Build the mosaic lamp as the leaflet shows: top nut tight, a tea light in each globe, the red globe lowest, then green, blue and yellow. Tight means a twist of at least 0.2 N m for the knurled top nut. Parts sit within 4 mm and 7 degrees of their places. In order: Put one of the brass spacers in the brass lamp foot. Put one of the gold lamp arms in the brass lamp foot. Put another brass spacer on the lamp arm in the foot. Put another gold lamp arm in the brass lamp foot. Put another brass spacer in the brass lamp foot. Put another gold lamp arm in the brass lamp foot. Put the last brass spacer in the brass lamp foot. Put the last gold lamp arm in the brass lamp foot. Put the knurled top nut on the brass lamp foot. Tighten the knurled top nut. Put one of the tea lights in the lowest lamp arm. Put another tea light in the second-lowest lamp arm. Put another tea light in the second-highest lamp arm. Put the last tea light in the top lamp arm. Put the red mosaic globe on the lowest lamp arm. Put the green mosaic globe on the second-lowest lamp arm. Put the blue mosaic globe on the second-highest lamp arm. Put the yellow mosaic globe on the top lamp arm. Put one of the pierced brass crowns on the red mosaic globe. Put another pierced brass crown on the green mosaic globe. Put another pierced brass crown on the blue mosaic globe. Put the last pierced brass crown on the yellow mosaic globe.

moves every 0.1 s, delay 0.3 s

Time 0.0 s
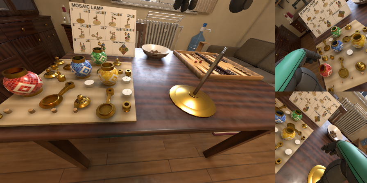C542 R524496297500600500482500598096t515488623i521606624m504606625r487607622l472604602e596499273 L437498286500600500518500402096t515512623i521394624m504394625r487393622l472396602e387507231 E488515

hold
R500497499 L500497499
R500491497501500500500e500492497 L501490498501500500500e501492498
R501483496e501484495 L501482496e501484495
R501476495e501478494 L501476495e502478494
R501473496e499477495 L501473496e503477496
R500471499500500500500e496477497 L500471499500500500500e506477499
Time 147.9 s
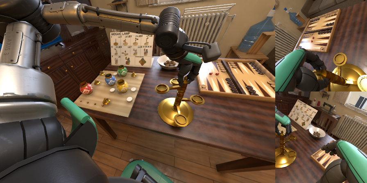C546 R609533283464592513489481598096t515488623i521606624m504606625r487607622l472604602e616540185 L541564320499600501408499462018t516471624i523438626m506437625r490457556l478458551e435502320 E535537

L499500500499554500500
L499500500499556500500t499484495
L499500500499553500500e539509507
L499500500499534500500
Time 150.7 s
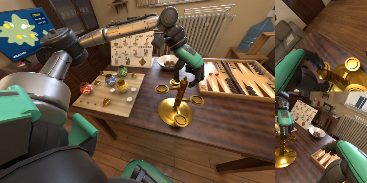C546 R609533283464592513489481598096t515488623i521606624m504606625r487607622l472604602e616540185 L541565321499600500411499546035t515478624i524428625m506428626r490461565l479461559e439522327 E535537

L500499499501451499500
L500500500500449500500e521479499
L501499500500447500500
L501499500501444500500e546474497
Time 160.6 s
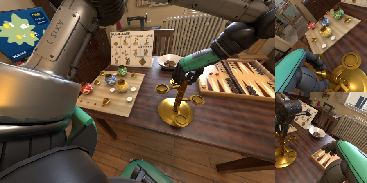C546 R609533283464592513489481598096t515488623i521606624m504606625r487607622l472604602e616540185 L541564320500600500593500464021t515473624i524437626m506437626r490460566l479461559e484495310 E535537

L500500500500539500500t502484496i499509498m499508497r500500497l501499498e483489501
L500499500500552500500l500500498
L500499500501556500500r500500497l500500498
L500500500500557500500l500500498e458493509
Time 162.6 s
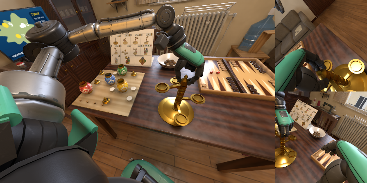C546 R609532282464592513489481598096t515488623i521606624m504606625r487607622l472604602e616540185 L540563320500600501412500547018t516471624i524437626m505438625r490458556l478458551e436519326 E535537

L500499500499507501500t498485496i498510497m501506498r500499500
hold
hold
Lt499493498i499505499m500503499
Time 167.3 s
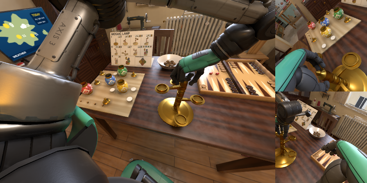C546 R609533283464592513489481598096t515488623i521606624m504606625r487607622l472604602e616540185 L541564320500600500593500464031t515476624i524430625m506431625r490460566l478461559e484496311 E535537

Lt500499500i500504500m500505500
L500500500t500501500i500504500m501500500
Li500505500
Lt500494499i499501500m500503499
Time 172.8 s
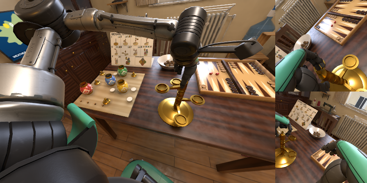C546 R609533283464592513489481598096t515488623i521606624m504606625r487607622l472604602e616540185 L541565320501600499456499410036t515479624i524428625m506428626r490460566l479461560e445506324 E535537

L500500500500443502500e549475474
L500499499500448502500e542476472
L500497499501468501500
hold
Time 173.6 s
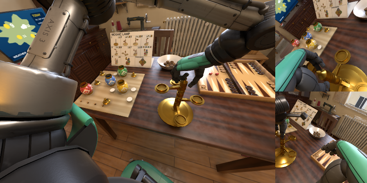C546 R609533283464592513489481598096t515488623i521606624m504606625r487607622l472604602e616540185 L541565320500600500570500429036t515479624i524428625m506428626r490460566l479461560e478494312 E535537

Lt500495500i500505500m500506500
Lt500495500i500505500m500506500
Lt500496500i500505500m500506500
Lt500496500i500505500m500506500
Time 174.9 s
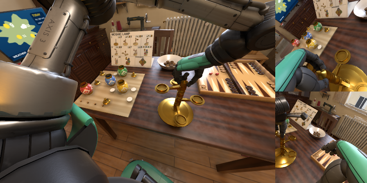C546 R609533283464592513489481598096t515488623i521606624m504606625r487607622l472604602e616540185 L541565320500600500570500429019t515471624i524437625m507438626r490460563l479461557e478494312 E535537

L500499500500557500500
L500499500500557500500i498508498r500499497l500500498e447509512
L500499500499557500500
L500499500499557500500e445522510
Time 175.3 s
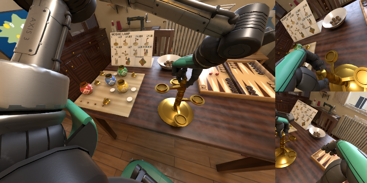C546 R609533283464592514489481598096t515488623i521606624m504606625r487607622l472604602e616540185 L541565320500600500512500401018t515471624i524437625m506438625r490460560l479460554e467492315 E535537

L499499499500556499500r499499498l500499499
L499499499500552499500
L500499500500549500500e474523504
L500499500499547500500i499509497r500499499l500499499
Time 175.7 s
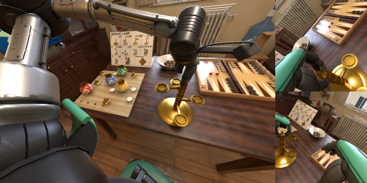C546 R609533283464592513489481598096t515488623i521606624m504606625r487607622l472604602e616540185 L541565320499600500434499425018t515471624i523437625m506438625r490459557l479460552e445498320 E535537

L500499500499546500500
L500499500499547500500e503537513
L500499500499550500500e515543515
L500499500499553500500
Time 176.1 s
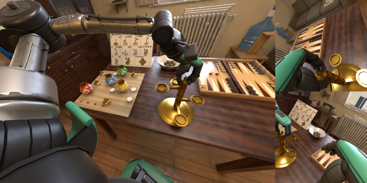C546 R609533283464592513489481598096t515488623i521606624m504606625r487607622l472604602e616540185 L541565320499600501401499487018t516471624i524437625m506438625r490458556l478459551e433508322 E535537

L500499500499556501500
L500499499499552501500
L500499499498533501500t499484495
hold
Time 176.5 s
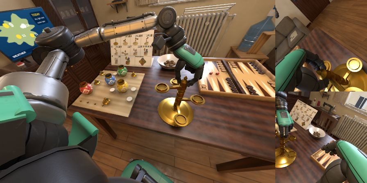C546 R609533283464592513489481598096t515488623i521606624m504606625r487607622l472604602e616540185 L541564320500600502418499557018t517470624i524436625m506438625r490457556l478458551e438522327 E535537

hold
hold
Lt499489497i499507498m500506498
L499499499500501500500t500497499i500502499m500502499
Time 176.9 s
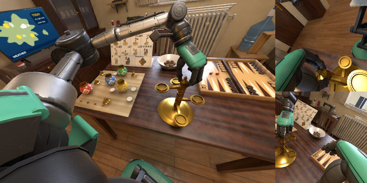C546 R609533283464592513489481598096t515488623i521606624m504606625r487607622l472604602e616540185 L541564320500600500446500584018t516470624i524436625m506438625r490457556l478458551e449526329 E535537

Lt500501500i500499500m500499500
Lt500501500i500498500m500499500
Lt500501500i500498500m500498500
Lt500502500i500498500m500498500
Lt500506500i500494500m500492500r500501502l500501501
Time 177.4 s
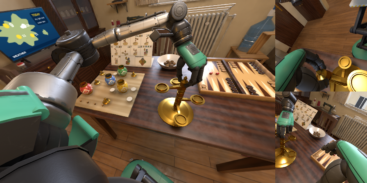C546 R609533283464592513489481598096t515488623i521606624m504606625r487607622l472604602e616540185 L541564320500600500446500584021t516472624i524435625m506437626r490457556l478458551e449526329 E535537

Lm500491499r500501504l500501504
Lt499503500m500494500r500502507l500501503
Lm500499500r500501506l501501505
hold
L500500500r500500502l500500503
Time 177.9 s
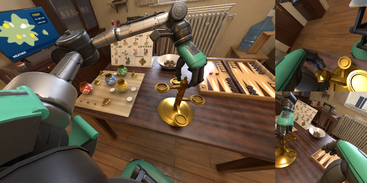C546 R609533283464592513489481598096t515488623i521606624m504606625r487607622l472604602e616540185 L540564320500600500446500584033t516477624i524429625m506429625r490458558l478459552e449526329 E535537

L500501500500494500500r500500502l500500502e495496499
L500501500500474500500r500500502
L500499500501454500500
L499499499500447500500l501500501e462488492
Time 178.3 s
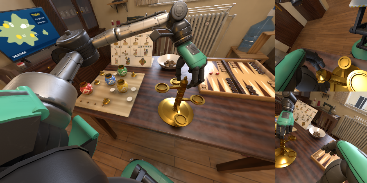C546 R609533283464592513489481598096t515488623i521606624m504606625r487607622l472604602e616540185 L540564320500600500446500584035t515478624i524428625m506428625r490459564l478460557e450526329 E535537

L499498499500447499500
L500499499500449499500l500501501
L501499499500451499500
L500499500500452499500e500481495
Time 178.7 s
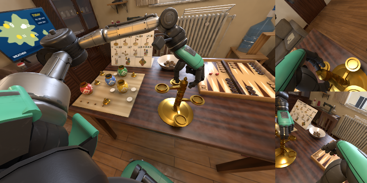C546 R609533283464592513489481598096t515488623i521606624m504606625r487607622l472604602e616540185 L541565320499600500410499544035t515478624i524428625m506428625r490460566l478460559e438523327 E535537

L500499500501451500500
L500499500501449500500
L500500500501446500500l501500500e535477500
L501500500501444500500
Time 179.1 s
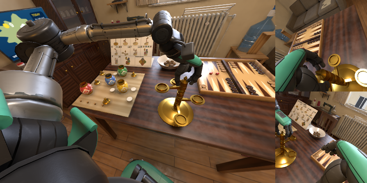C546 R609533283464592513489481598096t515488623i521606624m504606625r487607622l472604602e616540185 L541565320500600499404499474035t515478624i524428625m506428625r490460566l478461560e433516324 E535537

L501499500501443501500e553477496
L501499500500442501500
L500499500501442501500e555487490
L500500499501443502500e553478480
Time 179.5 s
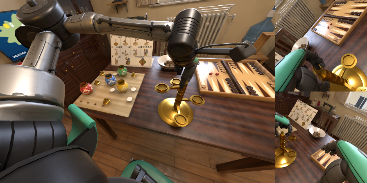C546 R609533283464592513489481598096t515488623i521606624m504606625r487607622l472604602e616540185 L541565320501600499449500414035t515478624i524428625m506428625r490460566l479461560e446507324 E535537

L500499499500443502500e549469470
L500498499500449501500e540475471
L500497499501470500500
L499499500500490501500
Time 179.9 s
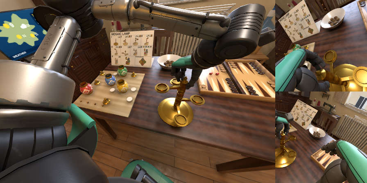C546 R609533283464592513489482598096t515488623i521606624m504606625r487607622l472604602e616540185 L541565320501600499530499405035t515478624i524428625m506428625r490460566l479461560e468500319 E535537

hold
hold
Lt500496500i500504500m500504500
Lt500495500i500505500m500505500
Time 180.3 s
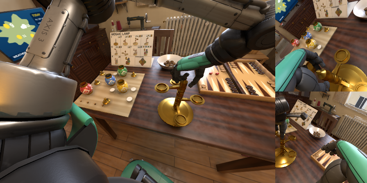C546 R609533283464592513489481598096t515488623i521606624m504606625r487607622l472604602e616540185 L541565320500600500571500429035t515478624i524428625m506428625r490460566l479461560e478493312 E535537

Lt500495500i500505500m500505500
Lt500496500i500505500m500505500
Lt500496500i500505500m500505500
Lt500501500i500505500m500505500
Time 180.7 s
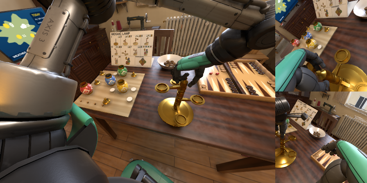C546 R609533283464592513489481598096t515488623i521606624m504606625r487607622l472604602e616540185 L541565320500600500570500429029t515475624i524431625m506432625r490460566l479461560e478494312 E535537

Lm500501500
Lt500493498i499502499m500502498l500500499
Lt501485496i499504498m500505497r500500497l500500498
Lt502480495i498507498m500508497l501500497
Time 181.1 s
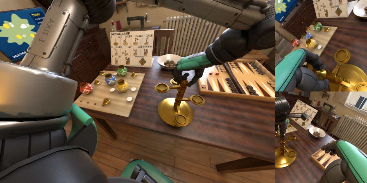C546 R609533283464592513489481598096t515488623i521606624m504606625r487607622l472604602e616540185 L541565320500600500570500429022t515474625i524437626m506437626r490460566l479461560e478494312 E535537

L500499500500507500500t502482495i499508498r500500497
L500499500500527499500r500500497l501499497e482493502
L500499501500547499500r500500497
L499499501500556500500i498509497r500500497l500500498
L500499500500557500500r500500497l500500498e451502512
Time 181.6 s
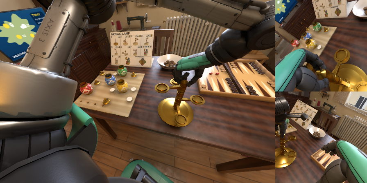C546 R609533283464592513489481598096t515488623i521606624m504606625r487607622l472604602e616540185 L541565320500600500568500426019t515471624i524437626m506437625r490460563l479461557e478494312 E535537

L500499500500557499500
L500499500500557499500t500483495m500506497r500499498l500499498e445516511
L500500500500557500500
L500500500500555500500e453525507
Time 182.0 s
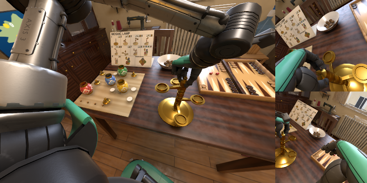C546 R609533283464592513489481598096t515488623i521606624m504606625r487607622l472604602e616540185 L541565320500600500489499401018t516471624i523437625m506438625r490460559l479460553e455494318 E535537

L500499500500551499500r499499499l500499499
L500499500500548499500
L500500500499546500500
L501500500499545500500r500499499
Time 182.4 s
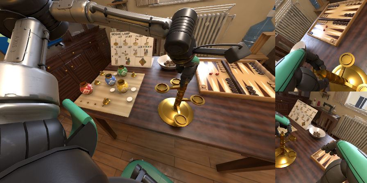C546 R609533283464592513489481598096t515488623i521606624m504606625r487607622l472604602e616540185 L541565320499600500426499433018t516471624i523437625m506438625r490459557l479459552e440501320 E535537

L501500500500547500500e504536513
L500499500500550499500e513541514
L500500500499554500500
L500500499500556500500
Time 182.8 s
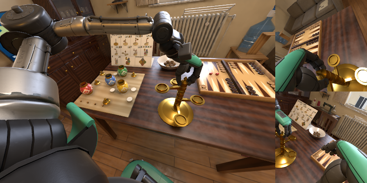C546 R609533283464592513489481598096t515488623i521606624m504606625r487607622l472604602e616540185 L541565320499600500400499495018t516471624i523437625m506438625r490458557l478459551e433511323 E535537

L500500499500552500500
L500499499499533500500
hold
hold
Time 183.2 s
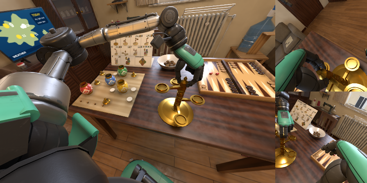C546 R609533283464592513489481598096t515488623i521606624m504606625r487607622l472604602e616540185 L541565320500600501424500565018t516470624i524436625m506438625r490458556l478459551e442524328 E535537

hold
Lt499489497i499506498m500504499
Lt500497499i500502499m500501499
Lt500501500i500499500m500499500
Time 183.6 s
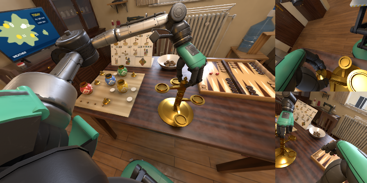C546 R609533283464592513489481598096t515488623i521606624m504606625r487607622l472604602e616540185 L541565320501600500446501584018t516470624i524436625m506438625r490458556l478459551e449526329 E535537

Lt500501500i500499500m500499500
Lt500501500i500498500m500498500
Lt500502500i500497500m500497500
Lt500506500i500494500m500493500r500501502l500501501
Lr500501504
Lm500495500r500501503l501502505
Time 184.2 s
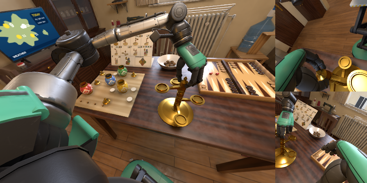C546 R609533283464592513489481598096t515488623i521606624m504606625r487607622l472604602e616540185 L541565320500600500446500584023t516473624i524435625m506436625r490458556l478459551e449526329 E535537

Lt499501500r500501506l501501504
L500500500500495500500
L500500500500475501500r500501504l500500502e478493497
L499500500501455501500r500500502
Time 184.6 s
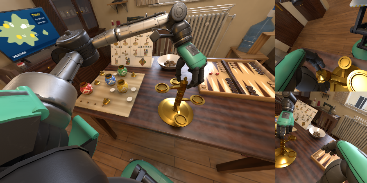C546 R609533283464592513489481598096t515488623i521606624m504606625r487607622l472604602e616540185 L541565320500600500446500584034t516478624i524429625m506429625r490459559l478460553e449526329 E535537

L498499500501447500500r500500502l500500502
L499499499500447499500e469486491
L500499499500449499500l500500502
L501499499500451499500
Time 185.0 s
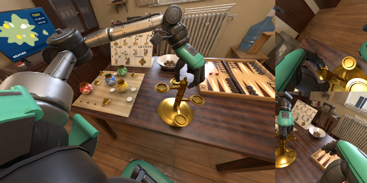C546 R609533283464592513489481598096t515488623i521606624m504606625r487607622l472604602e616540185 L541565320499600500421499561035t515479624i524429625m506428625r490460565l478461557e442524328 E535537

L500499500500451499500
L500499500501451499500e511479497
L500499499501449500500l501500500
L501499499501446500500
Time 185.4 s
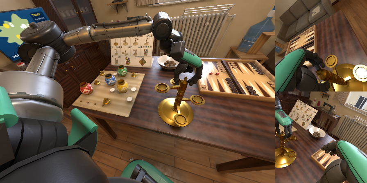C546 R609533283464592513489481598096t515488623i521606624m504606625r487607622l472604602e616540185 L541565320499600500400499491035t515479624i524429625m506428625r490460566l478461559e433518325 E535537

L501500500501444500500e547476498
L501500501501443501500
L500499501501442501500e558482492
L500499499500442501500
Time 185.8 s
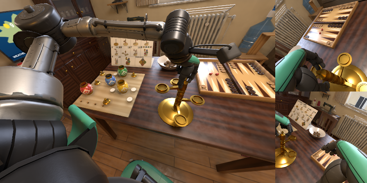C546 R609533283464592513489481598096t515488623i521606624m504606625r487607622l472604602e616540185 L541565320500600499433499426035t515479624i524429625m506428625r490460566l479461559e441510325 E535537

L499499499500442501500e552485484
L499500499500443502500e549474473
L500499500501443502500e545469465
L501498500501442501500e539485473
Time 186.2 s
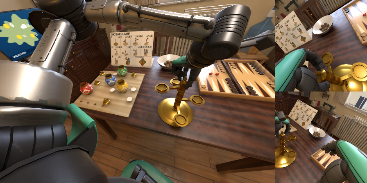C546 R609533283464592513489481598096t515488623i521606624m504606625r487607622l472604602e616540185 L541565320501600499510499400035t515479624i524429625m506428625r490460566l479461559e463503322 E535537

L501498500500449500500
L500499500499471500500
hold
L499499499500499500500
